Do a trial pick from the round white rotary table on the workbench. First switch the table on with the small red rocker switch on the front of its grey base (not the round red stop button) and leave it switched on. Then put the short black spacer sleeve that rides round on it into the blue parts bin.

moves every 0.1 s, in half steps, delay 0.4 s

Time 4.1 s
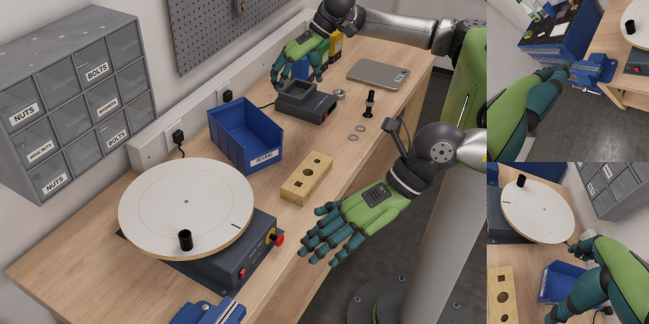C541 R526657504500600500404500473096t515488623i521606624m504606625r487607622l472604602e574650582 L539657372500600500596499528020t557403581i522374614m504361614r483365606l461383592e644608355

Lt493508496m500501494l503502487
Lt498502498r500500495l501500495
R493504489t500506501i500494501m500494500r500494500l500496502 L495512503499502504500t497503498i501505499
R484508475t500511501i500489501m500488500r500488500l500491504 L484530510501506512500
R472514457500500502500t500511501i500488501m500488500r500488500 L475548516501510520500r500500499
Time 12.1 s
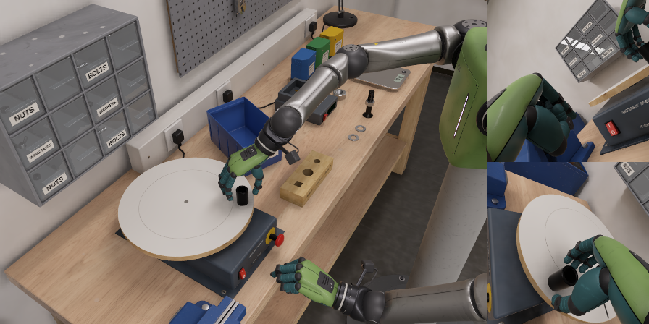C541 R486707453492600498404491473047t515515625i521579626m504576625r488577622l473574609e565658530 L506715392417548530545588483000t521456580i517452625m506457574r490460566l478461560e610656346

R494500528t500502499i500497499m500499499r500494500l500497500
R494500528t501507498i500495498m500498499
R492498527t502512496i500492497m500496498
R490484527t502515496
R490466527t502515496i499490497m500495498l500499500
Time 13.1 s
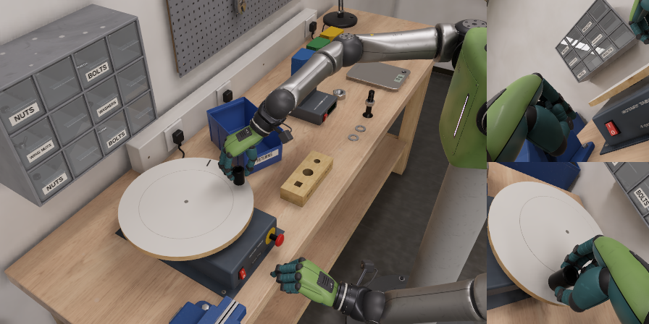C541 R483700469492600498404492473025t515525624i521566626m504564625r488559622l472561609e564655544 L506715392417548530545588483000t521456580i517452625m506457574r490460566l478461560e610656346

hold
R501500522500512500500
R500502545500524500500e502488528
R500502560500530502500
R500502564502532500500
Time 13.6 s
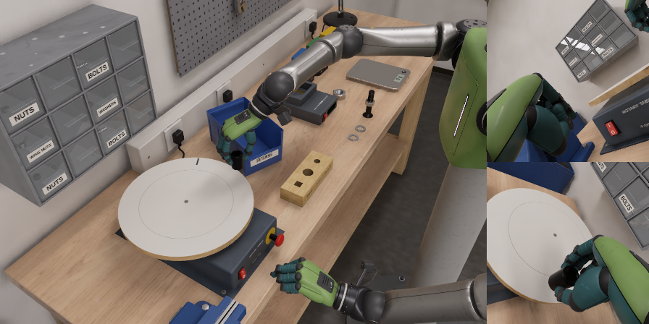C541 R483694471492600498404492473025t515525624i521566625m504564625r488558622l472560609e564652547 L506715392417548530545588483000t521456580i517452625m506457574r490460566l478461560e610656346

R499500566502536500500
R499500566500536500500
R499502566500536500500
R497502566500534500500e505492521
R497502566502536500500e505490519
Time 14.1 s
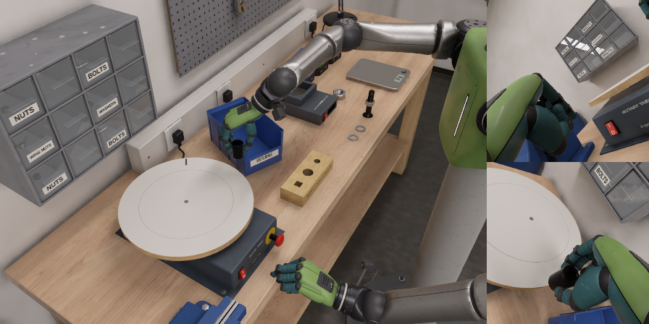C541 R484694487491600501400491501025t515525624i521566625m504564625r488558622l472560609e565650555 L506715392417548530545588483000t521456580i517452625m506457574r490460566l478461560e610656346

R499502566502536500500e504494518
R499502564500534500500e504498518
R497502568500536500500e504498518
R499500568502536500500
R499500568502536500500
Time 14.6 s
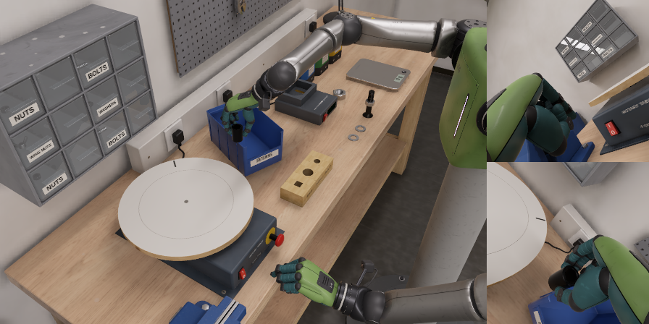C541 R484695505492600503406491534025t515525624i521566625m504564625r488558622l472560609e566649562 L506715392417548530545588483000t521456580i517452625m506457574r490460566l478461560e610656346

R499502568500536500500
R497508568500534498500
R497520568500526498500
R499538566502518500500e508514525
R497566550502510500500e506526519
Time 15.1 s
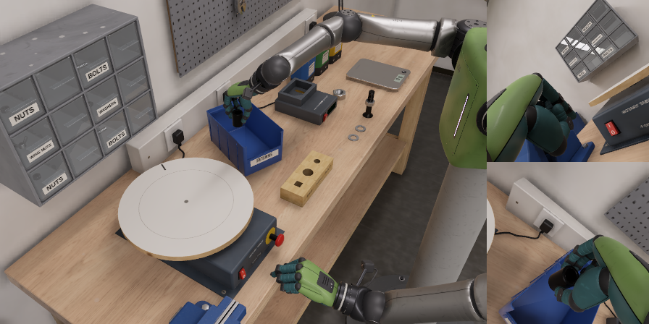C541 R484695524493600506423491563025t515525624i521566625m504564625r488558622l472560609e568649567 L506715392417548530545588483000t521456580i517452625m506457574r490460566l478461560e610656346

R497588530500504500500t500514497m501495499e505540511
R499600513e502550501
R501600504e501550494
R500590500e502546489
R501578498e501540487
